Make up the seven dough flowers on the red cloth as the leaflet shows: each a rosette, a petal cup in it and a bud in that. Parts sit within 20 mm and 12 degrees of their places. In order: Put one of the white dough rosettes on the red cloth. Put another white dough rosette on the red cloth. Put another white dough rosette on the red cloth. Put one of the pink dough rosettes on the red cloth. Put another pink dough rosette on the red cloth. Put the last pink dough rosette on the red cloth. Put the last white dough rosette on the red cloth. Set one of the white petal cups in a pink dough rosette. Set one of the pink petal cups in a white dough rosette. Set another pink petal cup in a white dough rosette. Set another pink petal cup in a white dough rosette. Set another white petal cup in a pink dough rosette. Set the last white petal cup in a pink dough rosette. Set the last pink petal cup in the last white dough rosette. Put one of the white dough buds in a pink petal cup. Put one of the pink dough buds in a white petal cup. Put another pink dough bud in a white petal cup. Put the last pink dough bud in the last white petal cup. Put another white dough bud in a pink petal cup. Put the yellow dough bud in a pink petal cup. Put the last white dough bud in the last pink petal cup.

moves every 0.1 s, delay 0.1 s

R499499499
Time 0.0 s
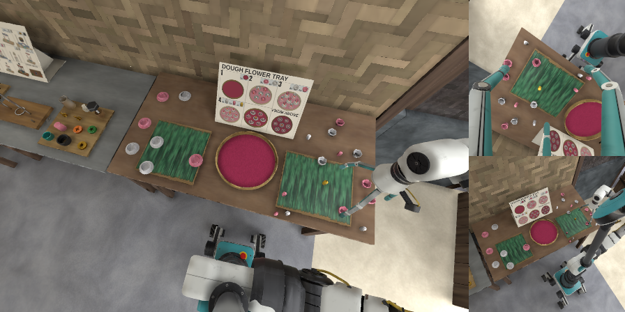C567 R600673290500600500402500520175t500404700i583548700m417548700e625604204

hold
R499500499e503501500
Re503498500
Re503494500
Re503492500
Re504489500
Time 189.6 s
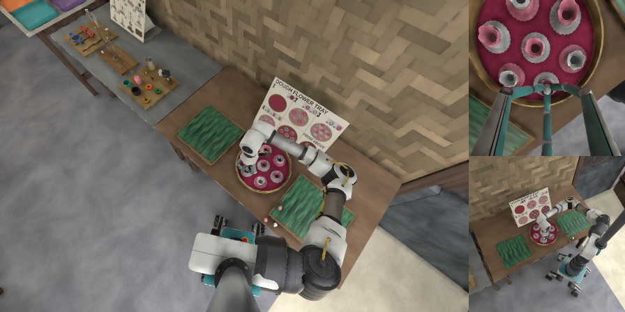C567 R515757341500600499455499411013t500488701i511507701m489507701e597692307

hold
Rt500506499m504497499
Ri494496498
hold
Rt500506498m505496498
Rt500503499i497498499m502498499
Rt500499500i500499500m500499500
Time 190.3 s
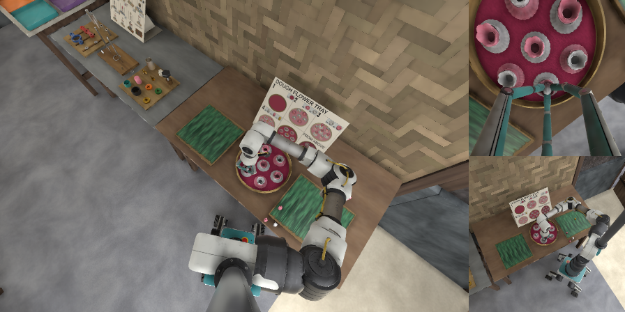C567 R515758342500600500455500411013t500488701i511508701m489507701e597692307

Ri501500500m499500500
Rt500498500i502501500m499501500
R499496499t500498500i502501500m498501500
R499489499t500497500i503502500m497502500
R502477498t500492499i507504499m493504499
R509466497t500489499i509505499m491505499
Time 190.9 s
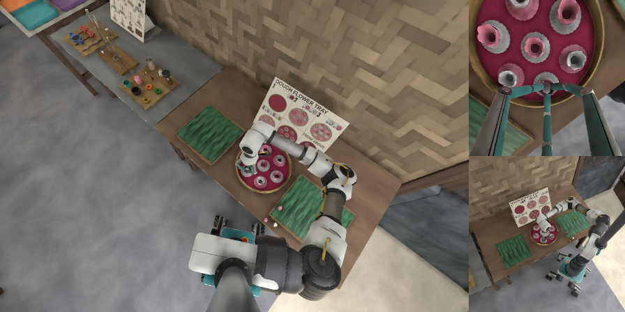C567 R515757341500600499455499411020t500484701i514509701m486509701e597692307

R522464493t500492499i506503499m493503499
R539470488
R552479483i500499500
R561489481
R563495480
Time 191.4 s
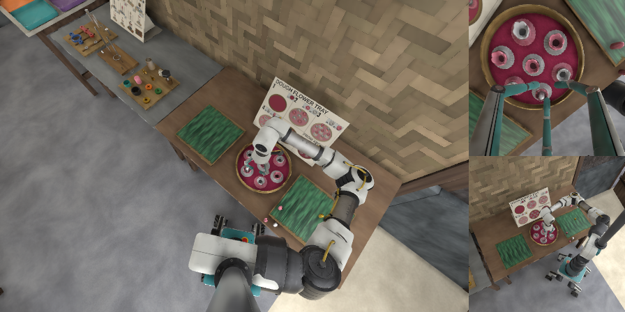C567 R530745337500600500455500411037t500475700i521513700m478513699e607686302

R563499480
R563499480
R563499480
R563499480
R563498480
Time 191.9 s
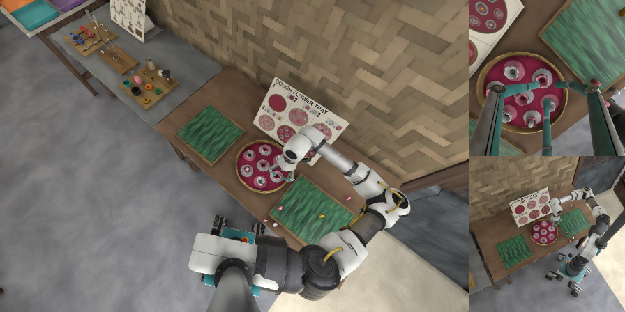C567 R557744329500600500455500411037t500475700i521512700m478513699e627681281

R564498481
R563499480
R563499480
R563499480
R563498481
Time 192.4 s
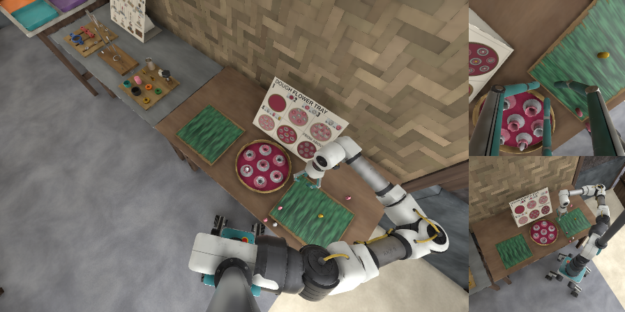C567 R585744321500600500455500411037t500475700i521512700m478513699e640673255

R564498481
R564498481
R564499480
R563498480
R563498480
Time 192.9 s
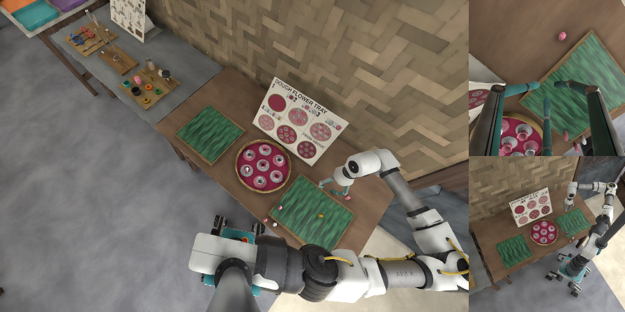C567 R612744314500600499455499411037t500475700i521512700m478513699e643662233

R562500481
R560503482
R551509484
R537516488
R521520492
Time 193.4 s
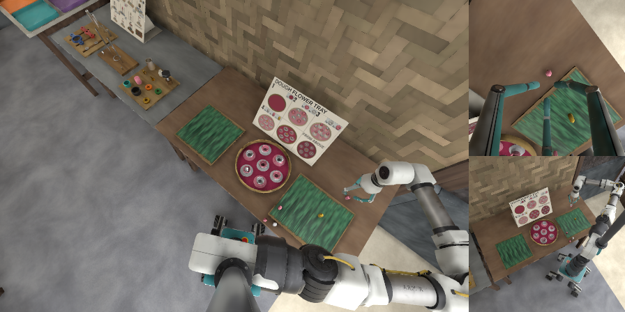C567 R638746306500600499455499411037t500475700i521512700m478513699e643654220

R509519496
R503514498
hold
hold
hold
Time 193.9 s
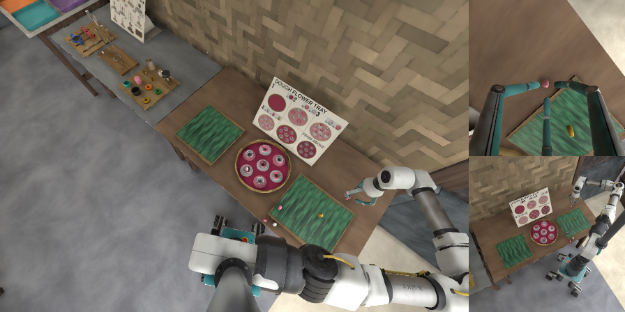C567 R642753305500600499455499411037t500475700i521512700m478513699e642655220

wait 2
R498506501t500503500i498499500m502499500
R497514501501501500500t500504499i495497499m504497499
R497521501t500508498i490494497m510494497
R498521500t500501500i498499500m501499500
R499518500i503502501
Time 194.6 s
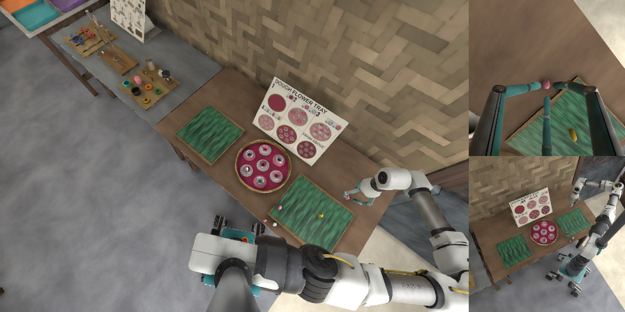C567 R641757306500600500455500411026t500480699i516509699m483510698e643656221

R499514499
R499508499
hold
hold
R498499500
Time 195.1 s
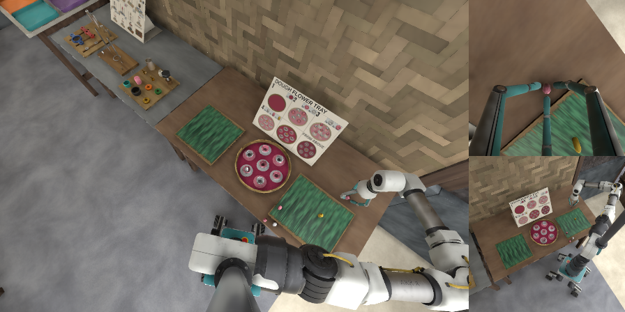C567 R642763306500600500454500411030t500479699i519511700m481510699e643657222

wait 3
Rt500502501i497498501m503499501
hold
Rt500502501
Rt500503501i496498501m503498501
Rt500504500i496498500m503498500
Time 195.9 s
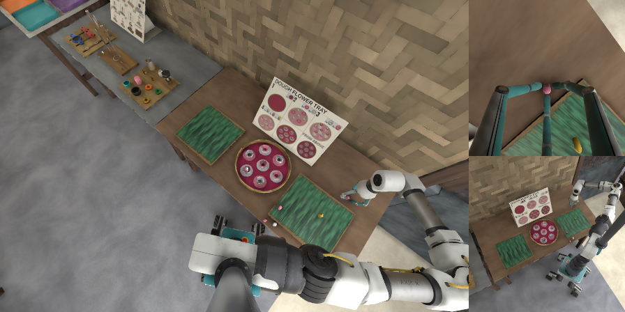C567 R641763306500600500454500411025t500481700i516509700m484510700e643658222

Rt500504500i496497500m504498500
Rt500505499i495497499m505497499
Rt500505500i495497499
Rt500505500i495497499m504497500
Rt500505500i494497499
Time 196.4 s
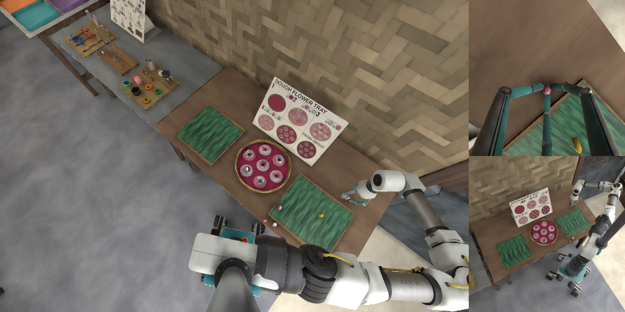C567 R641763306500600500454500411014t500486701i511507701m488507700e643658222

Rt500507498i494496498
Rt500508497i493495497m506496498
R499499499t500508497m507495497
Rt500508497
R499494499i494494497m506494497
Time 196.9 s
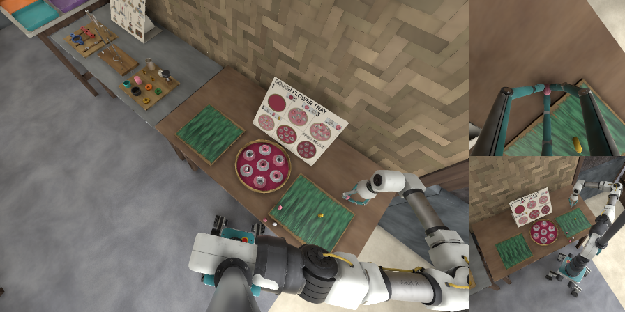C567 R641763306500600500454500411013t500488701i511507701m488507701e643658222

R499484499
R499474500
R498467499
R499470499
R499481499
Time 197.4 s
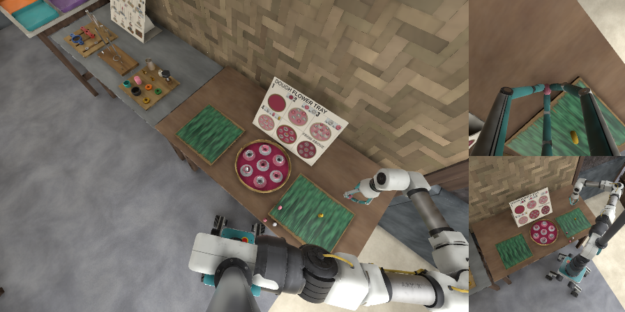C567 R641757306500600500454501411013t500488700i511507701m489507701e643655221

hold
R498497500
hold
hold
R495487501500501500500
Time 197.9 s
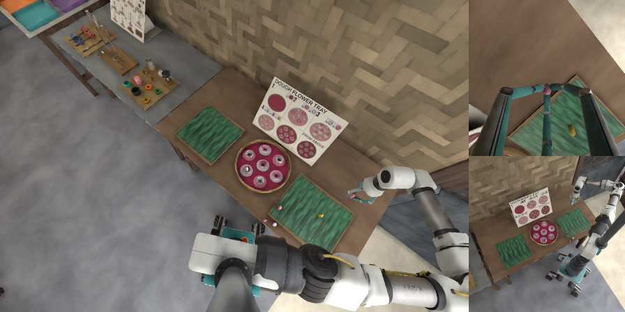C567 R641752306500600500454500411013t500488700i511507701m489507701e642654220

R489478504500502500500
R474474511500503500500
R459479518500504500500
R446487525500504500500
R440493528499505500500e503519535
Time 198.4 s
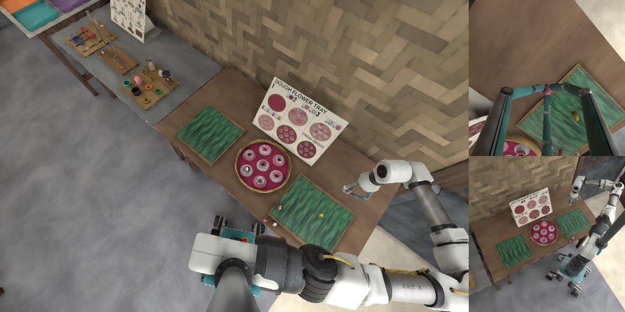C567 R632745310500600500451500413013t500488700i511507701m489507701e643655222

R437497529499505500500
R436497529500504500500
R435498529500504501500
R436498529500504501500
R436499529500504500500
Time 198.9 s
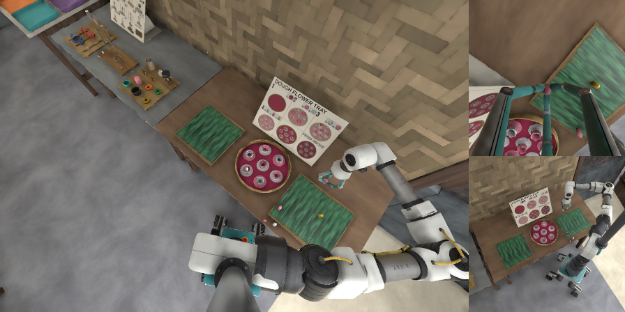C567 R606744323500600500445500416013t500488700i511507701m489507701e643665240

R436499529500504500500
R435498529500504500500e482519557
R435498529500504500500
R435498529500504500500
R436499529500504500500
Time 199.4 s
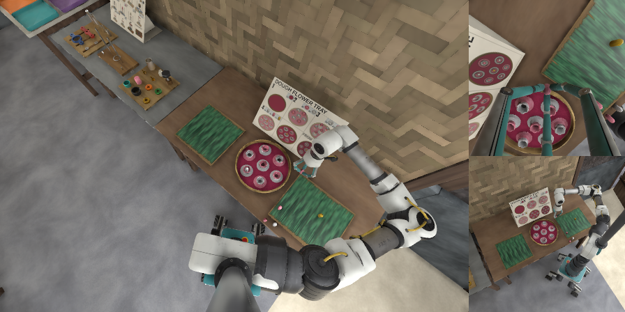C567 R578744335500600500440499420013t500488700i511507701m488507701e636675265

R436498529501504500500
R436499529501504500500
R436499528501504500500
R436499529501505500500
R436498529501505500500
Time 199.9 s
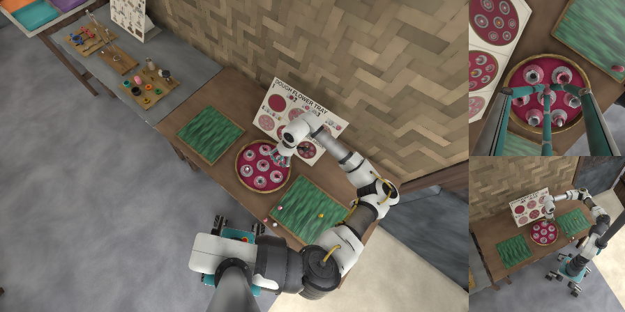C567 R552744348499600500436500424013t500488700i511507701m488507701e621681289

R436498528500504500500
R438499527500504500500
R442500526501504500500
R452503521501504500500
R463505516501504500500
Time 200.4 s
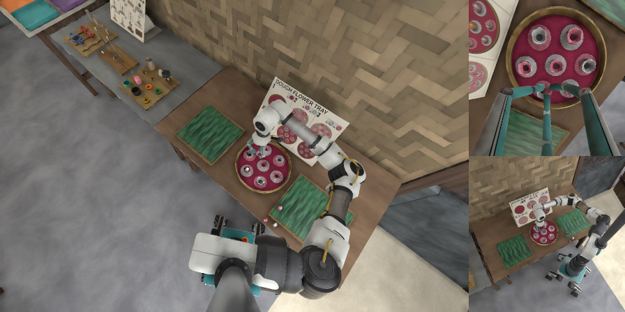C567 R526744360500600499431499428013t500488700i511507701m488507701e600684308

R477509509
R489511504
R496509500
hold
hold
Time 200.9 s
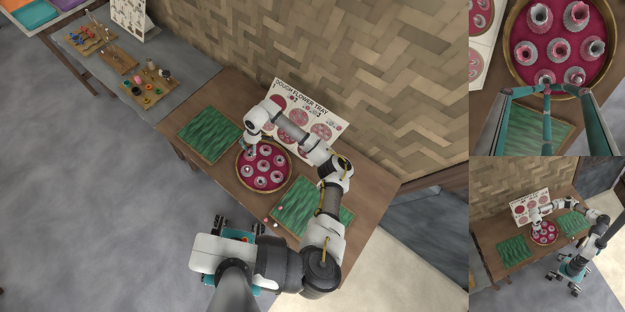C567 R519748363500600500429500430013t500488700i511507701m488507701e592685313

hold
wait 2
R500508501500501500500
R501517503
R501524502
R500524501
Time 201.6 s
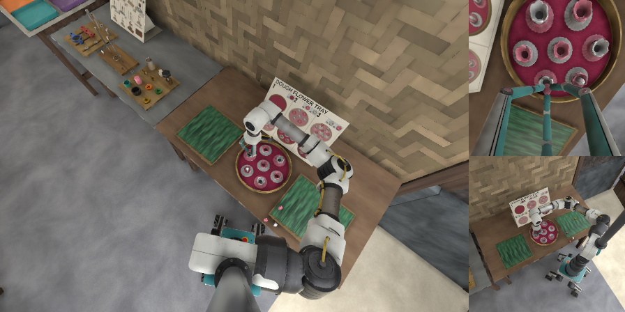C567 R519752364499600500428500431013t500488700i511507701m488507701e592687313

R499520499
R499514499
R499507500
hold
Rt500506499m504496498
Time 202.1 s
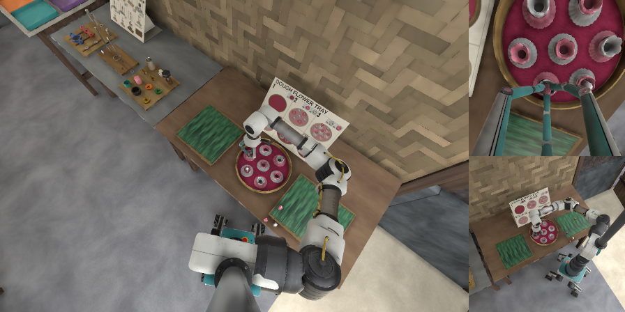C567 R519759364499600500428500431013t500488700i511507700m489507701e591690311

Ri495496498
hold
hold
Rt500503499i498498499m502498499
R499500499t500499500i500499500m500499500
Ri501500500m499500500
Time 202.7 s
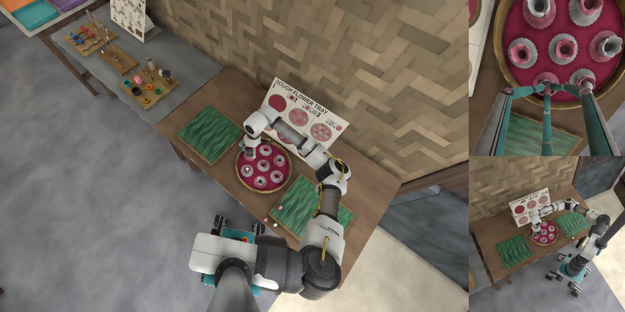C567 R519759365499600500428500431013t500488701i511507700m488507701e591690312

R499499499t500498500i502500500m498501500
R499492499t500498500i502501500m498501500
R500483499t500497500i503501500m497502500
R505470497t500492499i506504499m494503499
R513463494t500489499i509505499m492505499
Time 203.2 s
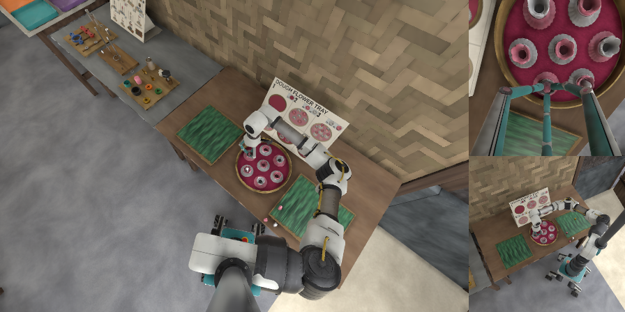C567 R519757364499600500428500431019t500485701i514508701m486509701e591689312

R529464488t500492499i506504499m494503499
R544470482m497501500
R556481478
R562490475
R563497474i500499500m501500500
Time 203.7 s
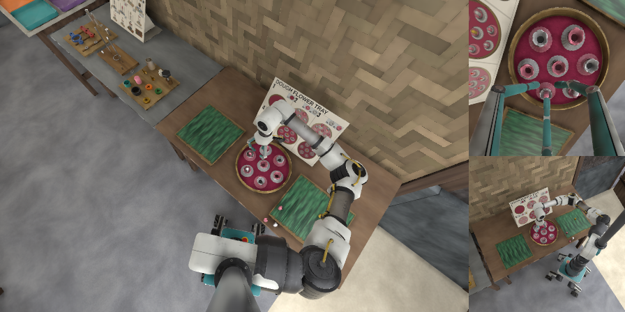C567 R533744359499600501428500431037t500475700i521513699m478512700e604683306

R564499474
R563499475499500499500
R563499474
R563499475
R564498475
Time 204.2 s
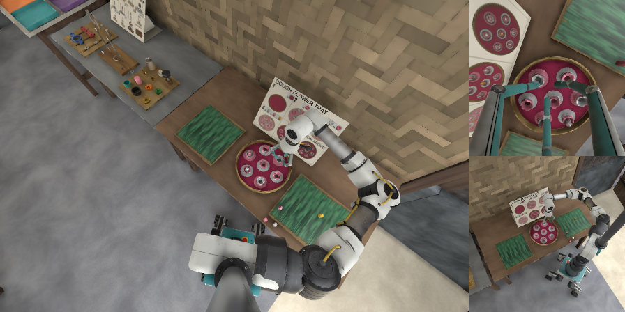C567 R561743349500600500428500431036t500475700i521512699m479512700e624681287

R564498475
R563499474
R563499475
R563499474
R564499475
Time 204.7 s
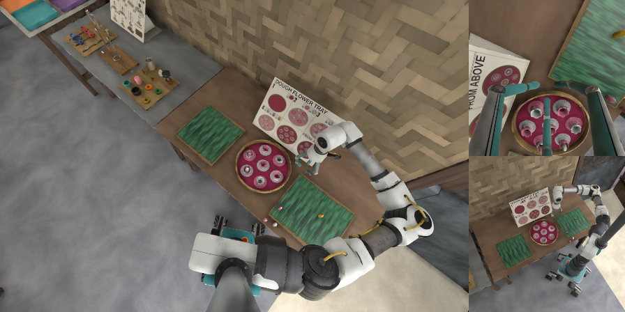C567 R588743339500600500428500431036t500475700i521512699m479512700e637675264

R563498475
R561498476
R557498477
R548499480
R539499484
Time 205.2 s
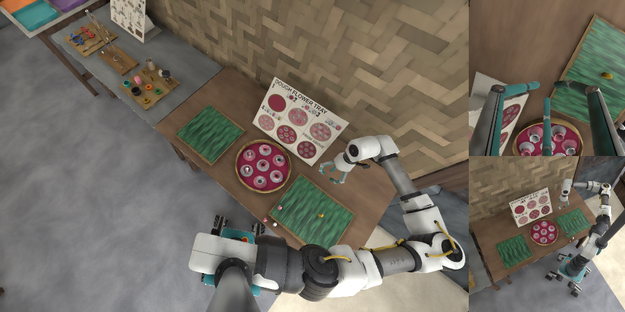C567 R615743329500600500428500431036t500475700i521512699m479512700e642667244

R523498490
R511498495
hold
hold
hold
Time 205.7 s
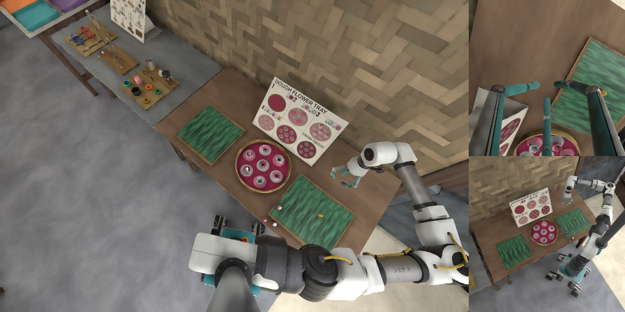C567 R626743325500600500428500431036t500475700i521512699m479512700e643664237

hold
B499505497
B498514492
B496525487
B494535482
B492543477
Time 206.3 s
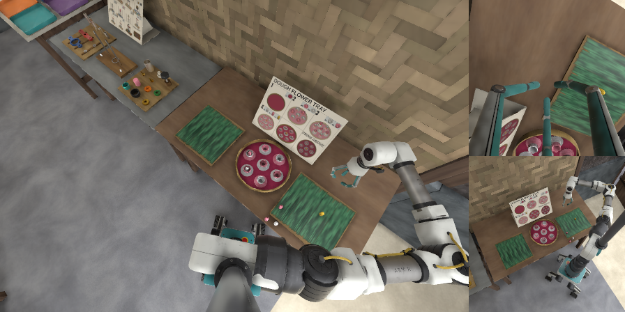C567 R623744325500600500428500431036t500475700i521512699m479512700e639664238

B492551473
B491557469
B490561466
B489564464
B489567463
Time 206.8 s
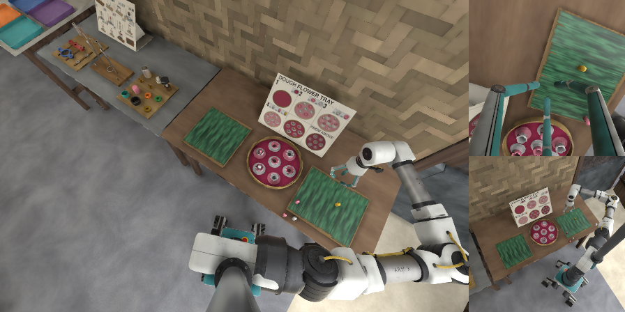C567 R623743325500600500428500431036t500475700i521512699m479512700e641664238

B490568463
B490567464
B490564465
B490560467
B491554470
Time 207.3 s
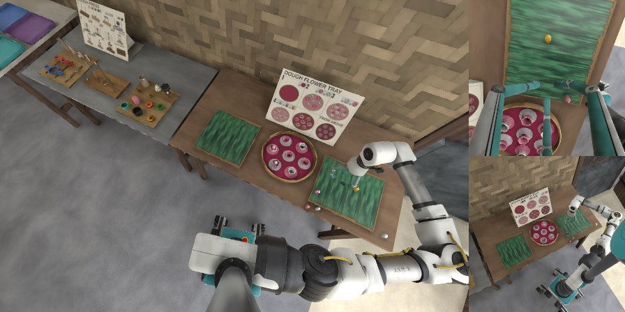C567 R625743325500600500428500431036t500475700i521512699m479512700e643664238

B492547474
B494539479
B495531484
R501500499 B496521489
B498510494
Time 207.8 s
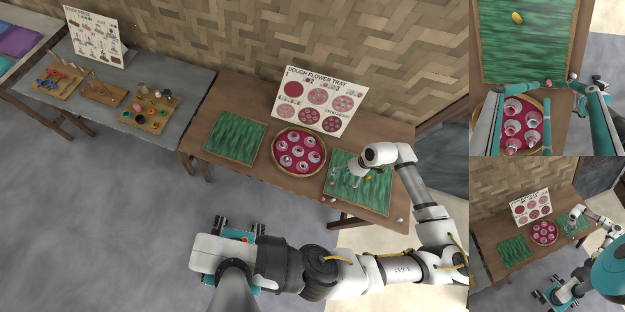C567 R628743324500600500428500431036t500475700i521512699m479512700e646664237

hold
hold
hold
hold
hold
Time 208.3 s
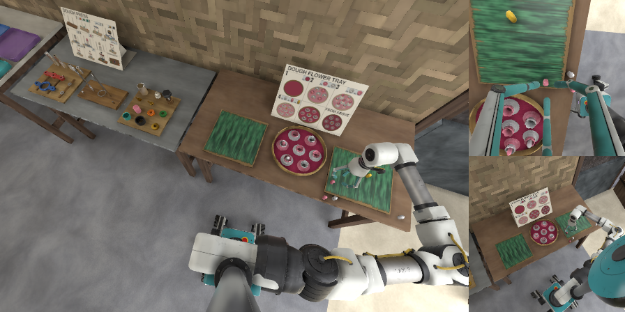C567 R627744324500600500428500431036t500475700i521512699m479512700e643664237

hold
hold
hold
hold
R498500500t500501500m501499500
R497509501t500502499i497499499m503498499
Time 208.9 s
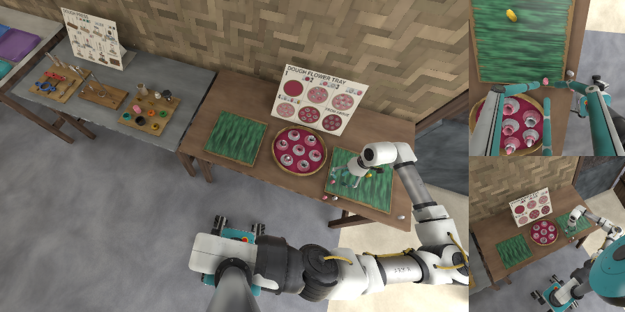C567 R626743324500600500428500431036t500475700i521512699m479512700e643664237

R496519502t500507498i492496498m508495497
R496527502t500501500i499500500m502499500
R497529501t500504499i496497499m505497499
R498529500t500498501i503502501m496502501
R499527499t500499501i502501501m497502501
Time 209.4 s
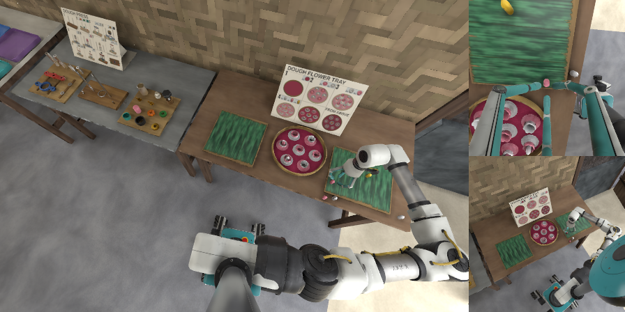C567 R625751325500600500428500431027t500479699i517510699m484509699e643667239

R499522499m496502501
R499516499
R499509499
hold
hold
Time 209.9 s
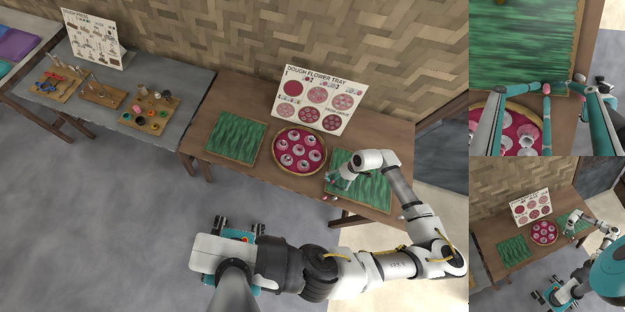C567 R625761325500600500428500431031t500478700i519511699m481511699e642670240

hold
Rt500502501i497498501m503499501
hold
Rt500502501
Rt500504501i497498501m503498501
Rt500504500i496498500m503498500
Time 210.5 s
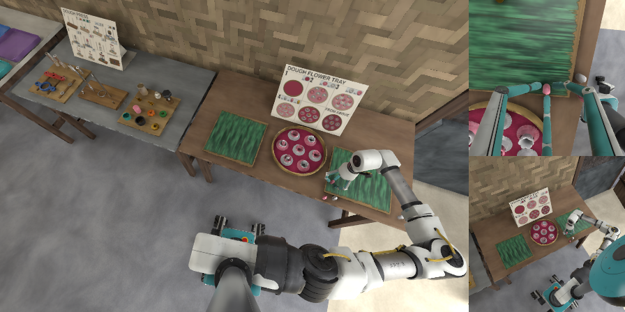C567 R625761325500600500428500431026t500480701i516509700m484510700e642670240

Rt500505500i496498500m504498500
Rt500506499i495497499m505497499
Rt500506499i495497499
Rt500506499i495497499m504497500
Rt500506499i495497499
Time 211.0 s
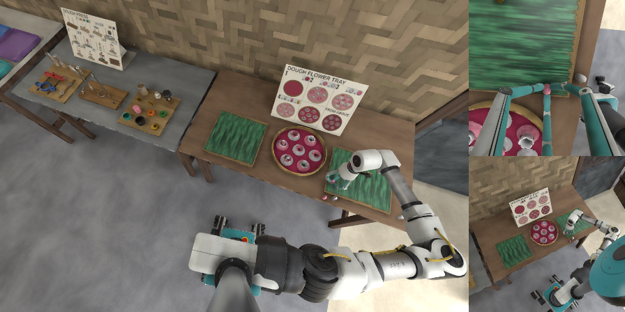C567 R625761325500600500428500431015t500487701i512507701m488508700e642670240

Rt500507499
Rt500508497i495496498m506495498
Rt500508497i494495498
Rt500508497i494493497
R499493499
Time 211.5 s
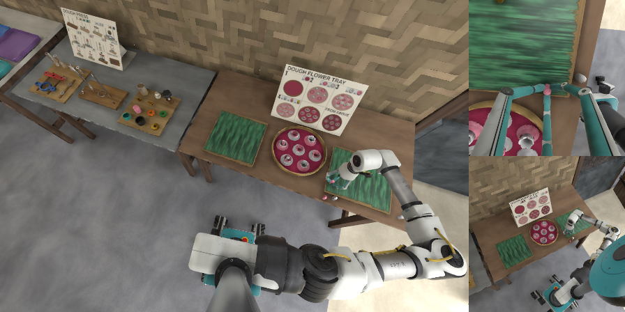C567 R625761325500600500428500431013t500489700i511507701m487508702e642670240

R499484499
R499474500
R498467500
R498470499
R498481499
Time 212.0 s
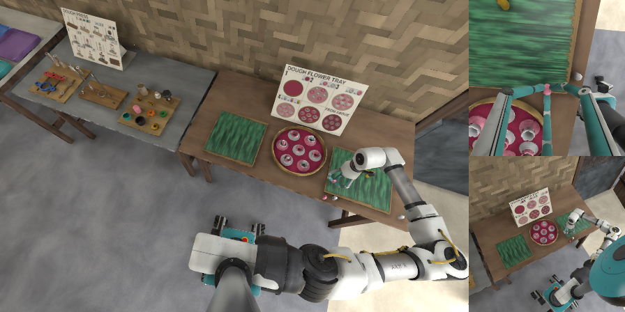C567 R625754325500600500428500431013t500489700i511507701m487508702e643668239

hold
hold
hold
R497489506
R494482515
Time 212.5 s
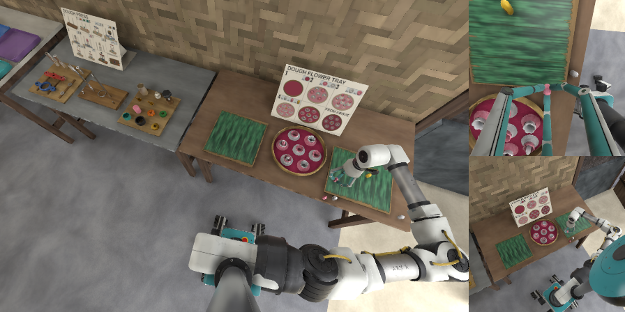C567 R625750325500600500428500431013t500489700i511507701m487508702e643667239

R489481532500501500500
R485486545
R482492556500501500500
R480496561
R479498563e479512562
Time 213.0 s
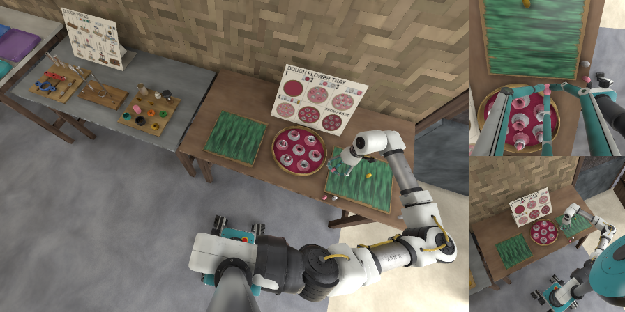C567 R621744339499600500427499431013t500489700i511507701m487508702e640671253

R479498564501501499500
R480498564
R480498563501501499500
R480499561
R481500557501501499500
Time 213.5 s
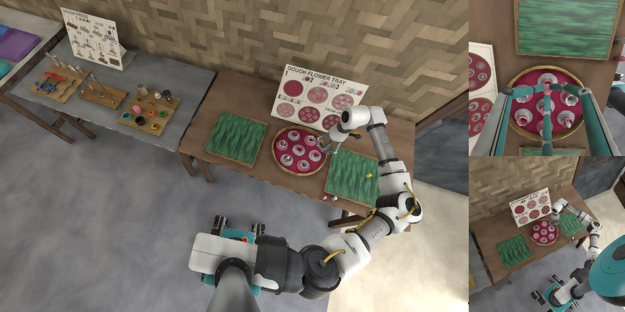C567 R613744367499600499427499432013t500489700i511506701m487508702e629675279

R484502548
R488504537501501499500
R492508522
R496511510
R498509502
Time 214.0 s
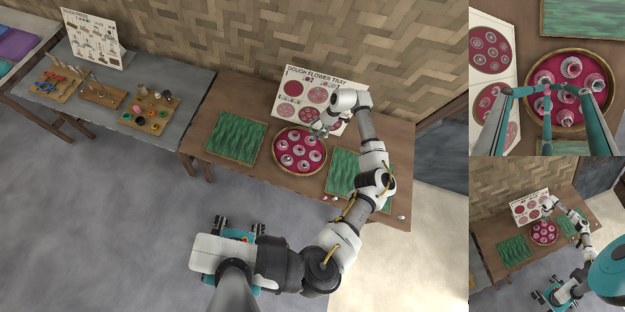C567 R607746386500600499426499433013t500489700i511506701m487508702e616675297

hold
hold
R499498499501500500500
R499498499
hold
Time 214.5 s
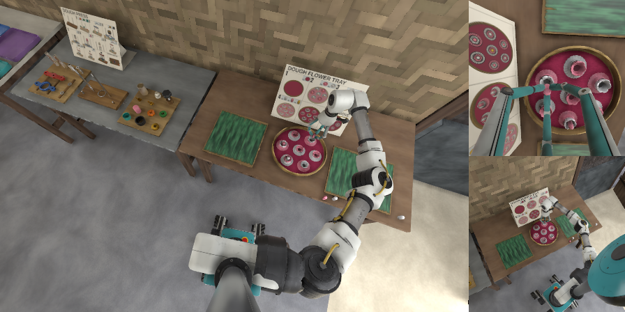C567 R607749387500600500426500433013t500489700i511506701m487508702e616676298

R499503499
R499511499
R499519499
R498523499
R498521499
